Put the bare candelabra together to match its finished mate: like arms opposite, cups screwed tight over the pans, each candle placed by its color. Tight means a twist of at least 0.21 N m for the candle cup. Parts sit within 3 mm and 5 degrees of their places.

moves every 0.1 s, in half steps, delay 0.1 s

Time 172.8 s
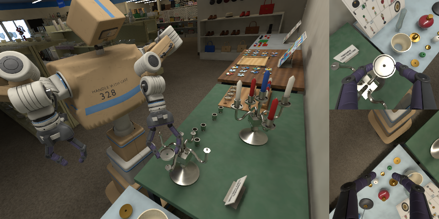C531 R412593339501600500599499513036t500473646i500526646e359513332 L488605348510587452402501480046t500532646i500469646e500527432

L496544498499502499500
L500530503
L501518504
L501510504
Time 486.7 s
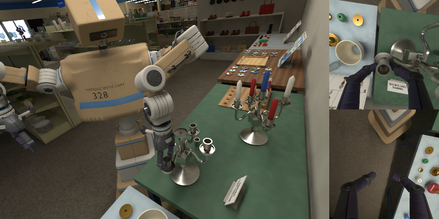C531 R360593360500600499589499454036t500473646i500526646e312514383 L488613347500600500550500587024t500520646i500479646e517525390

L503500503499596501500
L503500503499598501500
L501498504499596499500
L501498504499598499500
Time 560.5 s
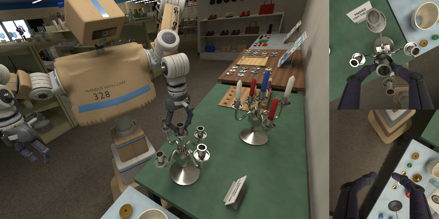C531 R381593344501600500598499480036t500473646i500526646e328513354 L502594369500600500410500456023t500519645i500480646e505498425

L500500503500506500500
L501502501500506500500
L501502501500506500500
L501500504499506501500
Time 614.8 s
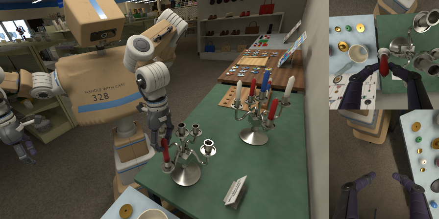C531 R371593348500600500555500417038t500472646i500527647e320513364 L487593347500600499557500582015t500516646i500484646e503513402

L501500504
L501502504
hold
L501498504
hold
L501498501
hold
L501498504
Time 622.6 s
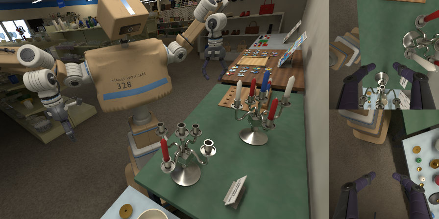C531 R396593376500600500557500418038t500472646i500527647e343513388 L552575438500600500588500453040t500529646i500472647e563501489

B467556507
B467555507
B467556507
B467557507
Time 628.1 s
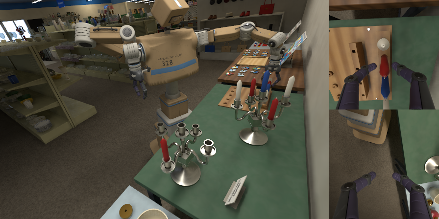C531 R456593446500600500563500422038t500472646i500527647e403513457 L673634518500600500583500444035t500526647i500475647e633546552

hold
hold
L499496499t500496499i500504499
Lt500492498i500510498
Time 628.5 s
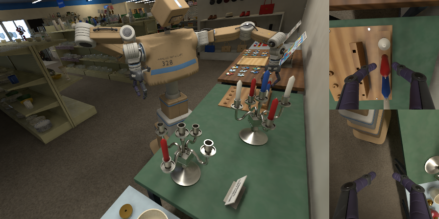C531 R456593446500600500563500422038t500472646i500527647e403513457 L672634519500600500583500444035t500526647i500475647e634546553

L499496499t500496499i500504499
Lt500493498i500509497
Lt500502501i500497501
hold
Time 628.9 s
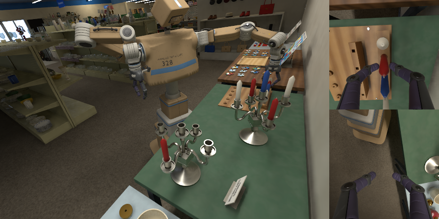C531 R456593446500600500563500422038t500472646i500527647e403513457 L673634518500600500583500444020t500519645i500482645e633546552

Lt500498501i500501502
Li500503501
Lt500495500
Lt500495500i500505500
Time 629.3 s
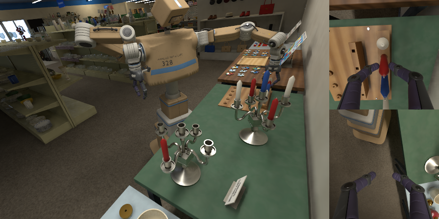C531 R456593446500600500563500422038t500472646i500527647e403513457 L673634518500600500583500444019t500518646i500482647e633546552

Lt500499500i500502500
Lt500496498i500508497
Lt500492496i500515494
Lt500488495i500518492
hold
Li500517493
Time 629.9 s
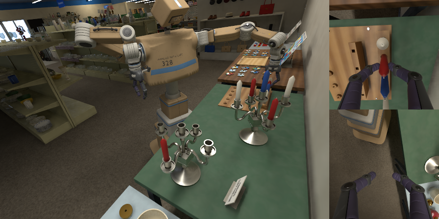C531 R456593446500600500563500422038t500472646i500527647e403513457 L673634518500600500583500444015t500516645i500484646e633546552

L497492503
L497488503
L497482503
L496474501
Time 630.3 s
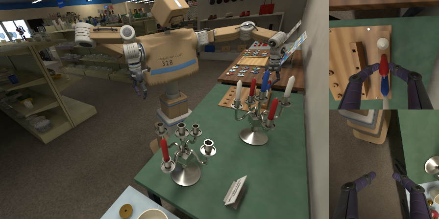C531 R456593446500600500563500422038t500472646i500527647e403513457 L673633518500600500583500444015t500516645i500484646e633546552

L496460501
L496448501
L490438507
L481432512
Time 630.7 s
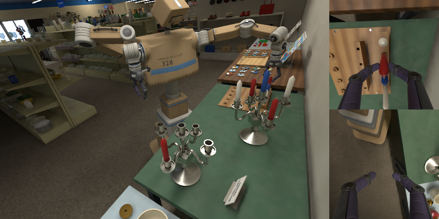C531 R456593446500600500563500422038t500472646i500527647e403513457 L673625518500600499583500444015t500516645i500484646e633542553

L469426520
L458424522
L450430516501492501500
L443438505501484501500
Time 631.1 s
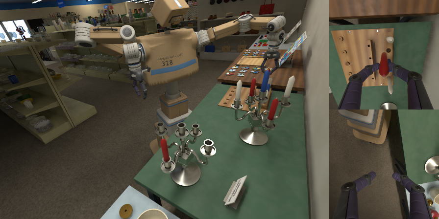C531 R456593446500600500563500422038t500472646i500527647e403513457 L666610521500600499583499444015t500516645i500484646e633534562

L437452492501474501500
L430462482501468501500
L428466476501464501500
L430466476501464501500
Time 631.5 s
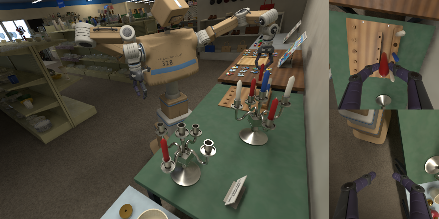C531 R456593446500600500563500422038t500472646i500527647e403513457 L653601519501600500592499461015t500516645i500484646e631526567

L430466476500464503500
L430466476500464503500
L430466476499464501500e481466482
L432468475499464501500e477460480
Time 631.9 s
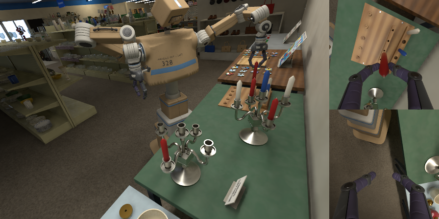C531 R456593446500600500563500422038t500472646i500527647e403513457 L640595514500600500599500486015t500516645i500484646e629520566

L432466475500464503500e474462477
L432466475500464503500e473462476
L429466475501464501500e473466473
L431466474500464500500e476472473
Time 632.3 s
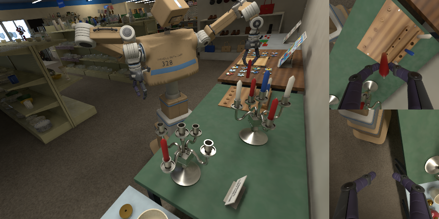C531 R456593446500600500563500422038t500472646i500527647e403513457 L626588509501600500599499512015t500516645i500484646e623512562

L429466472499464501500e475474472
L429466472499464501500e468468473
L429466475500464503500e465468473
L433468476500464503500
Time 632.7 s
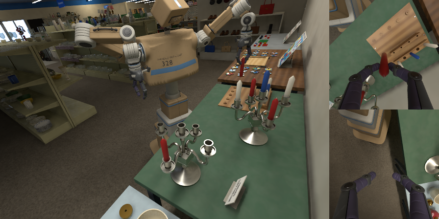C531 R456593446500600500563500422038t500472646i500527647e403513457 L611582503501600500593499538015t500516645i500484646e618505557

L443472478499468501500
L456476483499476501500
L471484491500484503500
L482490498501490501500
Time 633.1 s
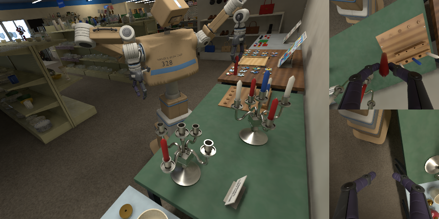C531 R455593446500600500563500422038t500472646i500527647e403513457 L600577498501600500583500556015t500516645i500484646e612501552

L492494500
hold
L500498503499500501500
hold
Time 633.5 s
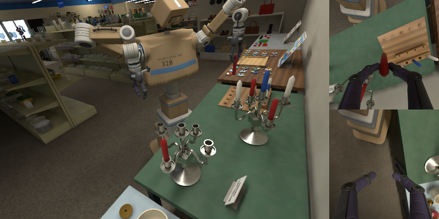C531 R455593446500600500563500422038t500472646i500527647e403513457 L599576498500600500581500558015t500516645i500484646e611500551

hold
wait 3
L503500503
hold
hold
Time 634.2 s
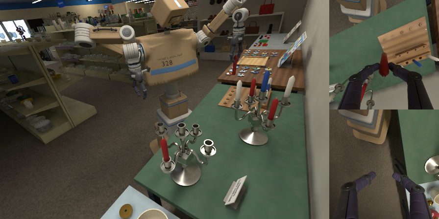C531 R455593446500600500563500422038t500472646i500527647e403513457 L599576498500600500581500558015t500516645i500484646e611501551

hold
hold
B502496500
B506489500
B510480500
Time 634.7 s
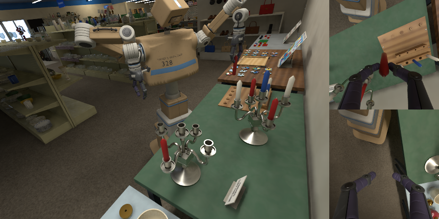C531 R455593446500600500563500422038t500472646i500527647e403513456 L599576498500600500581500558015t500516645i500484646e611501551

B514472500
L493496498 B518464500
B522457500
B526450501
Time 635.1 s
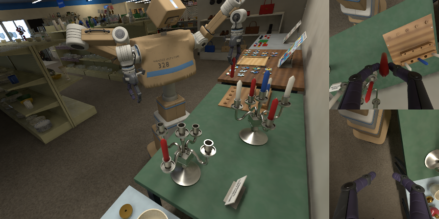C531 R448593436500600500563500422038t500472646i500527647e396513447 L592576488500600500581500558015t500516645i500484646e604501541

B529445501
B530442500
B531438500
B532436500
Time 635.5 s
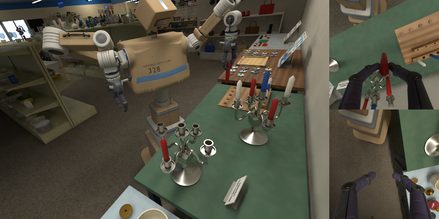C531 R433593416500600500563500422038t500472646i500527647e381513426 L577576468500600500581500558015t500516645i500484646e589501521

B534434500
B534435500
B532437500
B531439501
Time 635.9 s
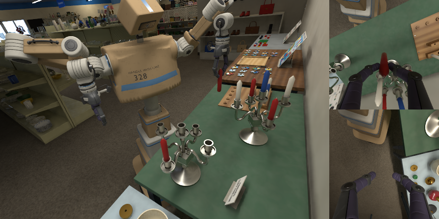C531 R415594391500600500563500422038t500472646i500527647e363513402 L559576443500600500581500558015t500516645i500484646e571501497

B528444501
B526449500
B524453500
B520462500
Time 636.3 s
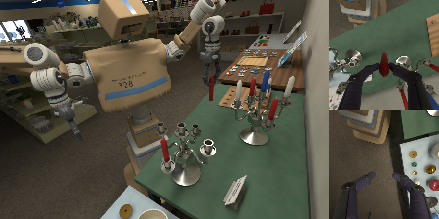C531 R399593370500600500563500422038t500472646i500527647e347513381 L543576422500600500581500559015t500516645i500484646e555501476

B516468500
B511477500
B508485500
hold
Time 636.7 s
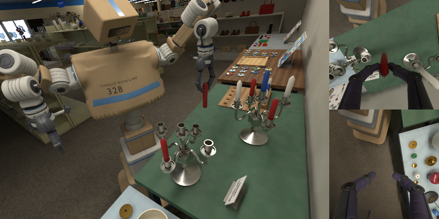C531 R390594357500600500563500422038t500472646i500527647e338513369 L534576410500600500581500559015t500516645i500484646e546501464

hold
hold
hold
hold
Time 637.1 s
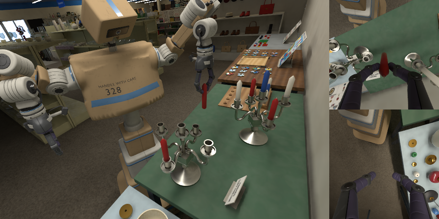C531 R390593356500600500563500422038t500472646i500527647e337513367 L533576409500600500581500559015t500516645i500484646e545501462

hold
hold
hold
L495498497500496500500
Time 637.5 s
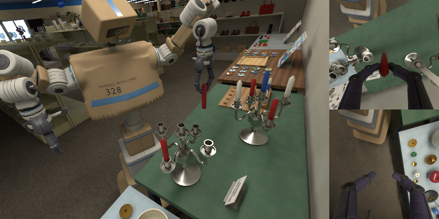C531 R389593356500600500563500422038t500472646i500527647e337513367 L533576408500600500581500559015t500516645i500484646e545501462

L488500487500492500500e485494484
L479502471500484500500e475490472
L470504457500476500500e471494456
L460506447500468500500e469502442
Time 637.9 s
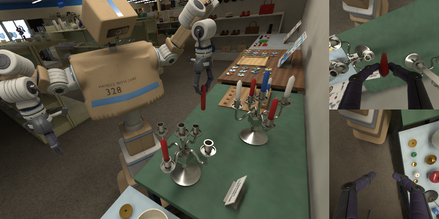C531 R389593356500600500563500422038t500472646i500527647e337513367 L531577405500600500577500563015t500516645i500484646e542500459

L459510443497466500500
L463514450497470500500
L472518463499478501500
L484522482499486501500
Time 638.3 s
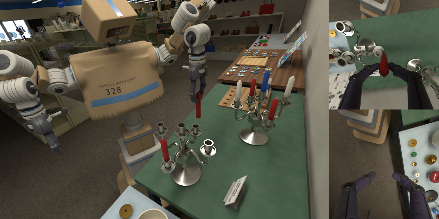C531 R389594356500600500563500422038t500472646i500527647e337513367 L523579394500600500561500579015t500516645i500484646e536501447

L495522494
L500516500
L500508503
hold
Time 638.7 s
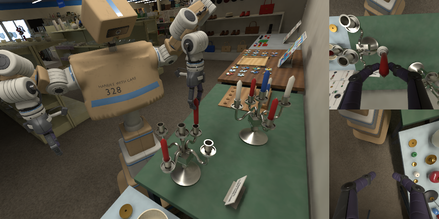C531 R389593356500600500563500422038t500472646i500527647e337513367 L521584391500600500556500583015t500516645i500484646e536503443

hold
hold
L500500500
L497502497
L496502496
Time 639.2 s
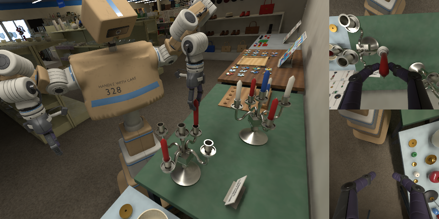C531 R389593356500600500563500422038t500472646i500527647e337513367 L520585390500600500556501583015t500516645i500484646e536504443

L496500498
L497502500
L500504503
L500504503
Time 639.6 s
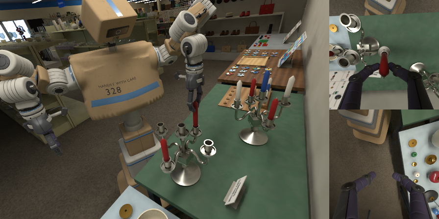C531 R389593356500600500563500422038t500472646i500527647e337513367 L520586389500600500556500583015t500516645i500484646e536504442

L501502504
L500504503
L500506503
L500506503
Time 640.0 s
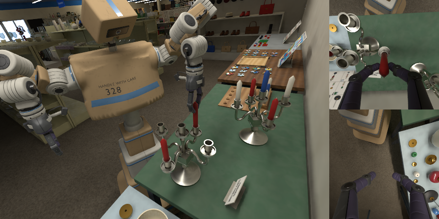C531 R389593356500600500563500422038t500472646i500527647e337513367 L520587389500600500556501583015t500516645i500484646e536505442

L501506501
L501506501
L501506504
L501506504
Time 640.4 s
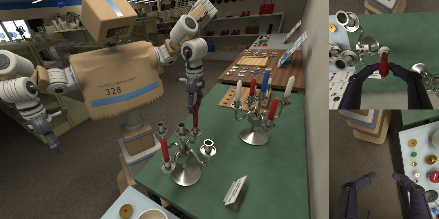C531 R389593356500600500563500422038t500472646i500527647e337513367 L520589389500600500556500583015t500516645i500484646e537506441

L500506503
L500508503
L500508503
L500506503
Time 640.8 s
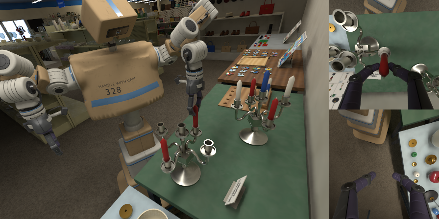C531 R389593356500600500563500422038t500472646i500527647e337513367 L520591389500600500556500583015t500516645i500484646e537507441

L500506503t500488495i500516494
L500504503
L500502503
L500502503
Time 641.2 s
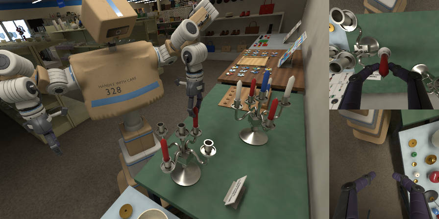C531 R389593356500600500563500422038t500472646i500527647e337513367 L520592389500600500556500583015t500516645i500484646e538508440

L500502503
L500502503
hold
L501502504
hold
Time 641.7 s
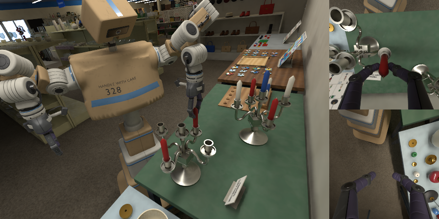C531 R389593356500600500563500422038t500472646i500527647e337513367 L520593389500600500556501583015t500516645i500484646e538508440

L500498503
hold
L500498503
hold
hold
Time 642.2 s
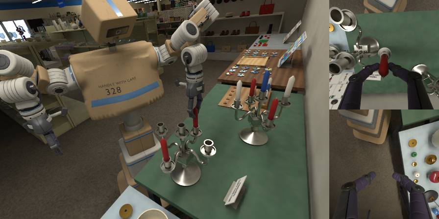C531 R389593356500600500563500422038t500472646i500527647e337513367 L520593389500600500556501583015t500515645i500484646e538508440

hold
Lt500491497i500513495
Lt500497499i500505499
Lt500501500i500499500
Lt500502500i500498500
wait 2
Lt500504500i500496500
Lt500507500i500494500
Li500494500
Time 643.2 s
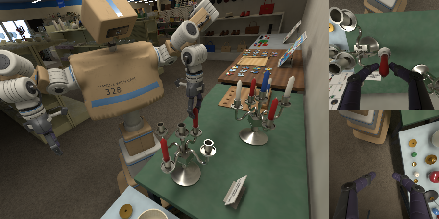C531 R389593356500600500563500422038t500472646i500527647e337513367 L520593389500600500556501583023t500520645i500480646e538508440

hold
hold
Li500499500
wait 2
L500494503t500502500i500499500
L500488503t500503500i500497500
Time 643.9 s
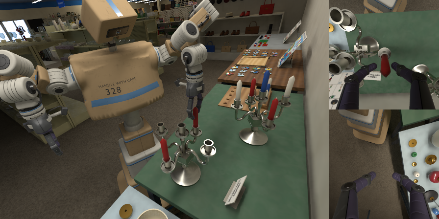C531 R389593356500600500563500422038t500472646i500527647e337513367 L520593389500600500556501583033t500525645i500475646e538508440

L500478503
L500468503
L500452503
L501442504
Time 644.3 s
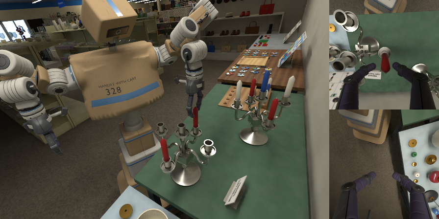C531 R389593356500600500563500422038t500472646i500527647e337513367 L520589389500600499556501583038t500528645i500473647e537507441

L504444510500506500500
L508454515501514499500
L516470524501522499500
L520486531500528500500
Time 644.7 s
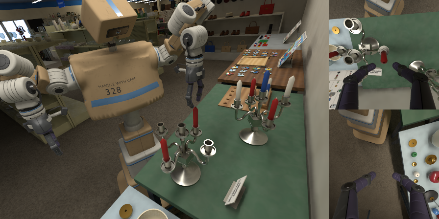C531 R389593356500600500563500422038t500472646i500527647e337513367 L520578390500600500560500580039t500528645i500472647e534501444

L522492534500534500500
L522494534500536500500
L521492535500536500500e511490530
L522494537500534500500e510490532
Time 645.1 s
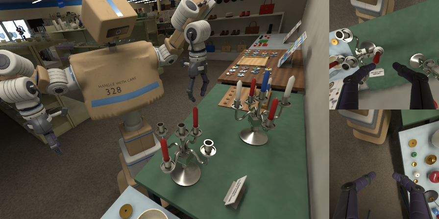C531 R389593356500600500563500422038t500472646i500527647e337513367 L525576396500600499577500564039t500528645i500472647e537500450

L522492537500534500500
L521492535500536500500
L521492535501536499500
L521494535501534499500
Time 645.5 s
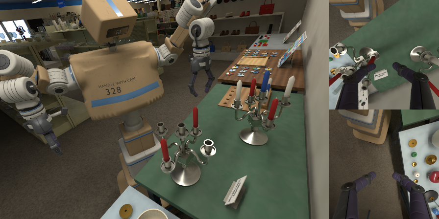C531 R389593356500600500563500422038t500472646i500527647e337513367 L529575403500600499590501543039t500528645i500472647e540498458

L518494529500528500500
L513496523500522500500
L509496516501516499500
L505496512501510499500
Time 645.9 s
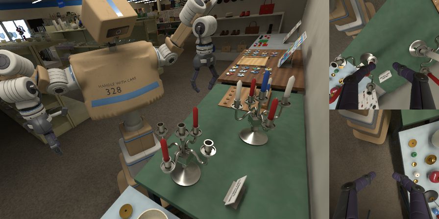C531 R389593356500600500563500422038t500472646i500527647e337513367 L533574409500600499597501523039t500528645i500472647e543498464

hold
L501498504
hold
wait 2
B498505500
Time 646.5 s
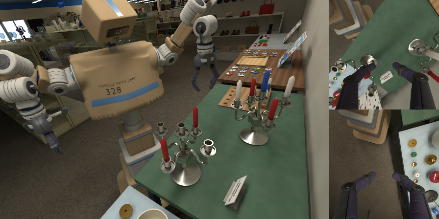C531 R389593356500600500563500422038t500472646i500527647e337513367 L534574410500600500598500519039t500528645i500472647e543498465

B494513500
B489523500
L505498509499500501500 B485531500
B481540500
